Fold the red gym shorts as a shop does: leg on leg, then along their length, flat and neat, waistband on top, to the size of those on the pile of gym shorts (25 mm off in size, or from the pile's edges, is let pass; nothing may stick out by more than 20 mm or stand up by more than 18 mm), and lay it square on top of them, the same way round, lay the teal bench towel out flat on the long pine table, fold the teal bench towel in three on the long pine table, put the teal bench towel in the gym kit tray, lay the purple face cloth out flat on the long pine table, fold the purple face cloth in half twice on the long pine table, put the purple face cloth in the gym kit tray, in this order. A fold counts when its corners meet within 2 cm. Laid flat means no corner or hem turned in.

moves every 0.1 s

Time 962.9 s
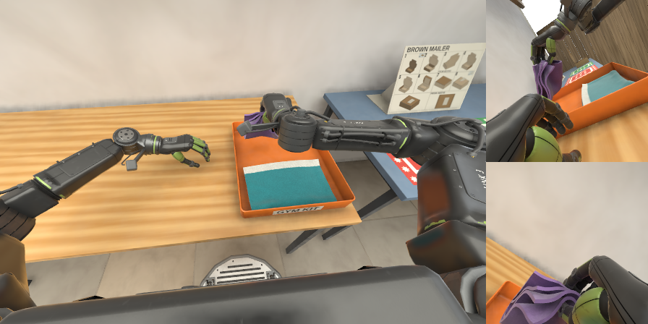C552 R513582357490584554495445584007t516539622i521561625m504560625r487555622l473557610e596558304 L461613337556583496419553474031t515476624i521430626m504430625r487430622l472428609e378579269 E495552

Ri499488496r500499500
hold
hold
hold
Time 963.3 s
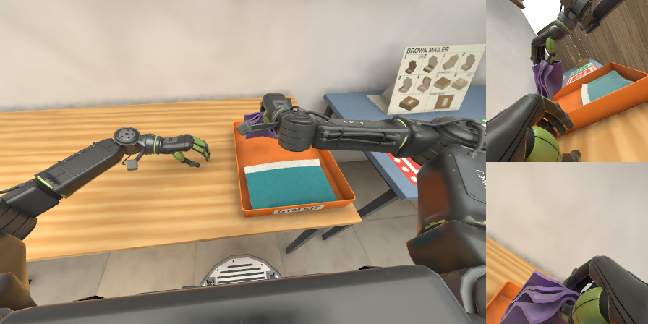C552 R513582358490584554495445584007t516539623i521561625m504560625r487555622l473557610e597558304 L462613337556583496419553474031t515476624i521430626m504430625r487430622l472428609e379579270 E495552

hold
hold
Rl500499500
hold
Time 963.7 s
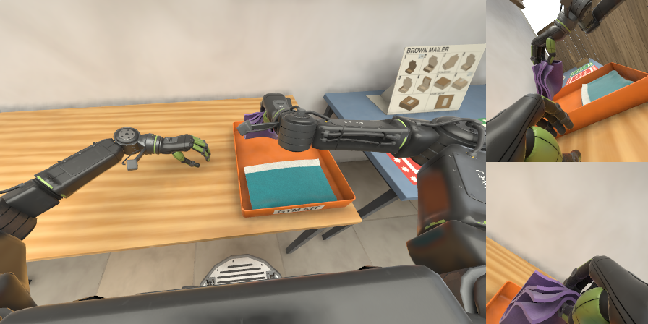C552 R513582358490584554495445584007t516539623i521561625m504560625r487555622l473557610e597558304 L462613337556583496419553474031t515476624i521430626m504430625r487430622l472428609e379579270 E495552

hold
hold
hold
hold
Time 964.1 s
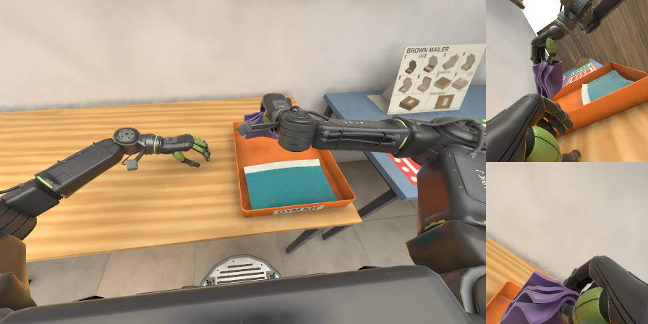C552 R513582358490584554495445584007t516539623i521561625m504560625r487555622l473556610e597558304 L462613337556583496419553474031t515476624i521430626m504430625r487430622l472428609e379579270 E495552

hold
hold
hold
hold
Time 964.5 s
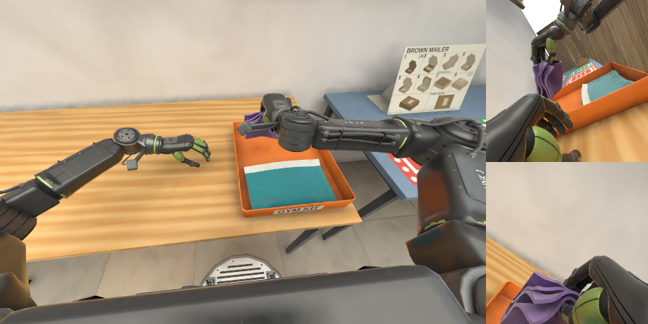C552 R513582358490584554495445584007t516539623i521561625m504560625r487555622l473556610e597558304 L462613337556583496419553474031t515476624i521430626m504430625r487430622l472428609e379579270 E495552

hold
R503499501499497499500
R505499502498494499500
R506498503497493499500
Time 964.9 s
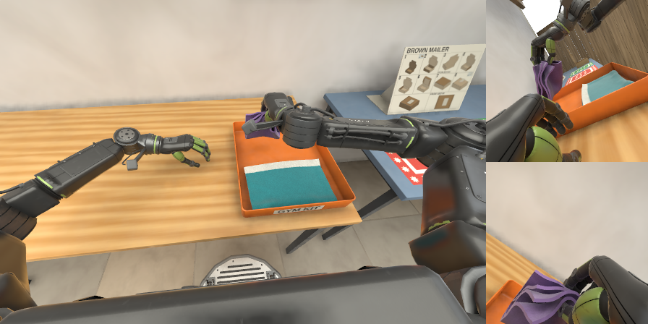C552 R514582358488585551490447584007t516539623i521561625m504560625r487555622l473556610e599558303 L462613337556583496419553474031t515476624i521430626m504430625r487430622l472428609e379579270 E495552

R506498502496493499500
R507498503496492499500
R508498503497491498500
R508498503496491498500
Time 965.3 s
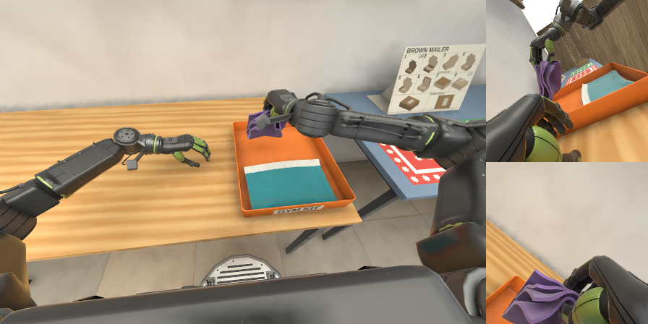C552 R517582360485588545478453585007t516539623i521560625m504560625r487554622l473556610e605556298 L462613337556583496419553474031t515476624i521430626m504430625r487430622l472428609e379579270 E495552

R508499504496490498500
R508499504496490498500
R508499504495490498500
R508498504495489498500
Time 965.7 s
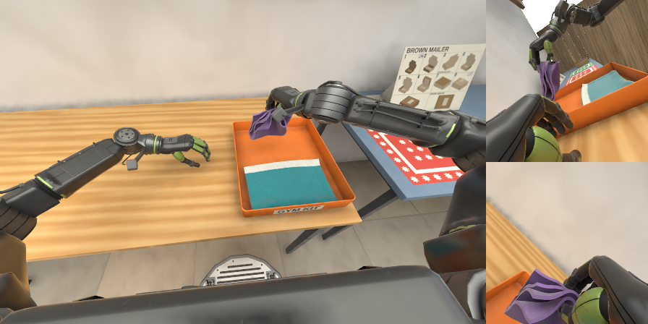C552 R520582362482592536463460584007t517539623i520560625m504560625r487554622l473556610e609553294 L462613337556583496419553474031t515476624i521430626m504430625r487430622l472428609e379579270 E495552

R509498504495489498500t500515494
R509498504495488498500e506489493 Le501501501
R510498504495488498500
R510498505495488498500
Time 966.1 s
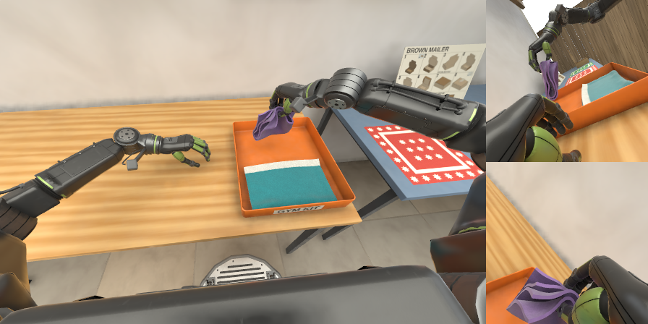C552 R524583364480595525448468579007t517539623i520560625m504560625r487554622l473556610e612549291 L462613337556583496419553474031t515476624i521430626m504430625r487430622l472428609e379579270 E495552

R510499505495488497500
R510499505495487497500
R509499504495487497500
R509498504495487497500
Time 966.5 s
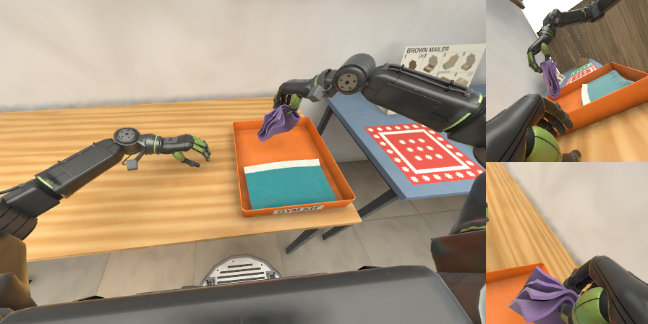C552 R528583366481597514433476570006t518538623i520560625m504559625r487554622l473556610e611548291 L462613337556583496419553474031t515476624i521430626m504430625r487430622l472428609e379579270 E495552

R510499504494487497500
R510499504495487496500
R510499503496487495500
R510500503497487494500
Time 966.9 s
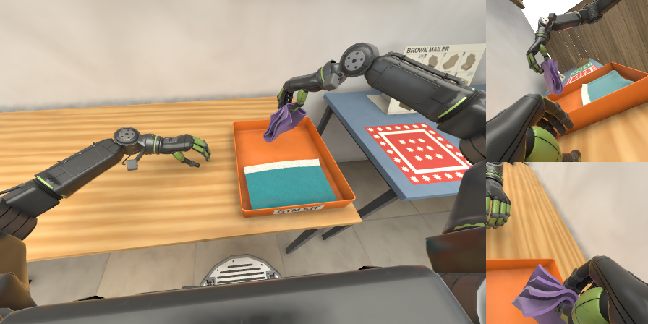C552 R532583368485599504419486557006t518538623i520560625m504559625r487554622l473556610e608548295 L462613337556583496419553474031t515476624i521430626m504430625r487430622l472428609e379579270 E495552

R511500504498487493500
R512500504498487493500
R513499503498487493500e489494509
R513500503498487493500
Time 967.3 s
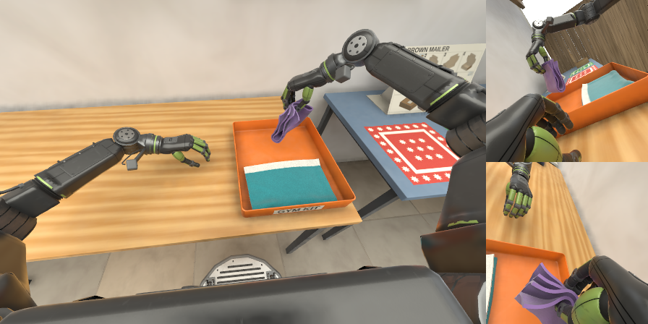C552 R538583369495600498409496540006t519538623i520560625m504559625r487554622l473556610e604547299 L462613337556583496419553474031t515476624i521430626m504430625r487430622l472428609e379579270 E495552

R513500503498487493500
R512500503498488493500
R512501503498488493500
R511502503498488493500
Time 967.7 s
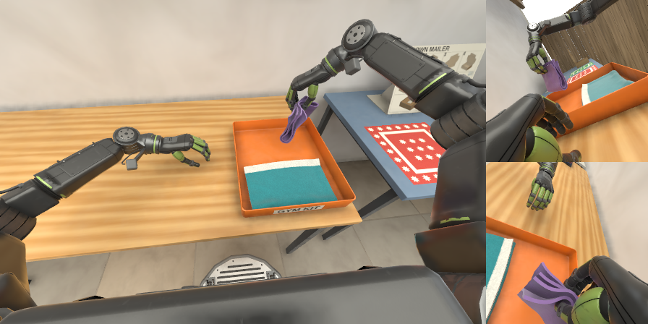C552 R544584371506600495403507523006t519538623i520560625m504559625r487554622l473556610e598546303 L462613337556583496419553474031t515476624i521430626m504430625r487430622l472428609e379579270 E495552

R510502502498489493500t498515495
R509502502499489493500
R508502501499489493500
R506502501498489493500m500496499r500499500
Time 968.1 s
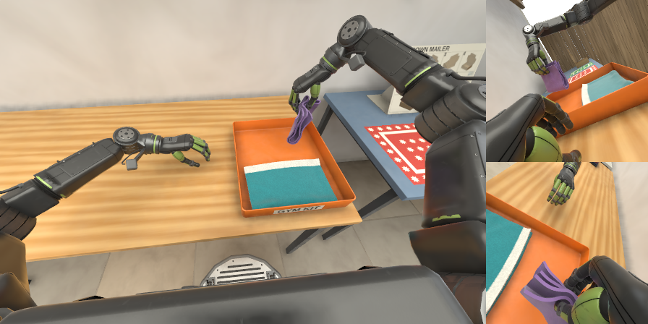C552 R548586372517598495402517506006t519539623i520560625m504559625r487554622l473556610e592545307 L462613337556583496419553474031t515476624i521430626m504430625r487430622l472428609e379579270 E495552

R505502500498490494500t498513495i500489497
R503503500499490494500l500499500
R502504500499491494500t497512496
R500506499499494493500t497511496i500490497r500499500
